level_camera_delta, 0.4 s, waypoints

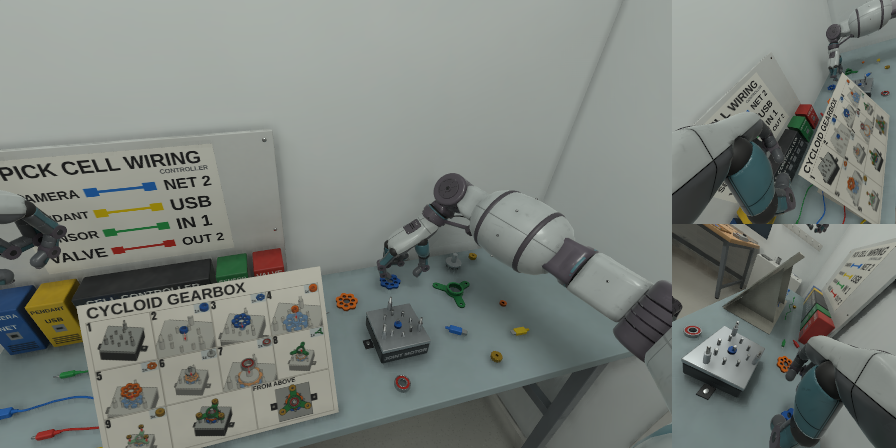R 174 600 656, -1 100 -1, -99 -1 -16, 38, tips 21 17 145, 23 97 145, 9 54 93. L -448 324 356, 0 100 0, -41 0 -91, 8, tips 24 -38 133, 26 -79 136, 9 -54 93. Base. Camera 1552, 0 56 83, 100 0 0

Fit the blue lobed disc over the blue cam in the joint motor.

R518533563501518499501t501500500i500502501m500500500 L500500499500500500500t500500500i500500500m500499500 B500500500
